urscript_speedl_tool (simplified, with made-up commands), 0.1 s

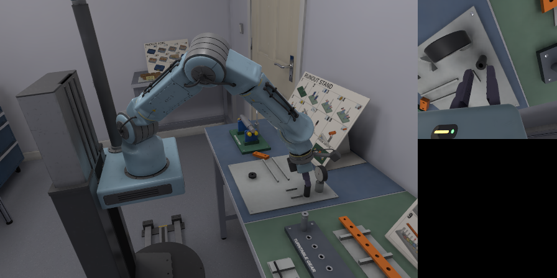R 266 543 700, 25 97 -2, -8 0 -100, 26. Base. Camera 611, -4 46 89, 100 8 0

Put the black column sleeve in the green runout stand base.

speedl(in_tool([-0.013, -0.008, 0.097, 0.00, 0.00, 0.00]), a=5)
rq_move(164)
set_base([0.000, 0.000, 0.00])
